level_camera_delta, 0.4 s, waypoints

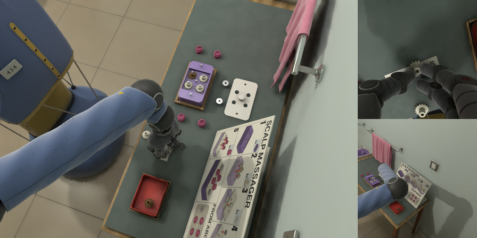R -102 1069 332, -3 100 0, -70 -2 -71, 4, tips 0 -15 177, 15 13 179, -15 9 178. Camera 1114, -5 93 37, 100 5 0

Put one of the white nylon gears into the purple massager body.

R500501500500500500496t500507497i500493497m500498498
